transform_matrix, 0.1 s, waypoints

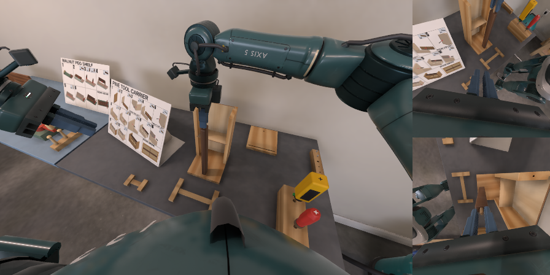R 451 49 308, -1 0 -100, 100 -9 -1, 15. L 341 313 356, 28 -57 -77, -91 -42 -2, 9. Base. Head 6 46. Camera 110 8 591, 69 7 -72, 10 -100 0
right matrix: 0.089 0.996 -0.009 0.451 0.996 -0.089 0.001 0.049 0.000 -0.009 -1.000 0.308; gripper: 0.015
left matrix: 0.310 -0.908 0.281 0.341 -0.710 -0.417 -0.567 0.313 0.633 -0.023 -0.774 0.356; gripper: 0.009
base: 0.000 0.000 0.000
head: 0.099 0.798

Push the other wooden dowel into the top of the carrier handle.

right matrix: 0.092 0.996 -0.005 0.451 0.996 -0.092 -0.005 0.049 -0.005 -0.004 -1.000 0.318
left matrix: 0.307 -0.910 0.277 0.341 -0.711 -0.413 -0.569 0.313 0.633 -0.022 -0.774 0.356
base: -0.001 0.000 0.000
head: 0.085 0.796
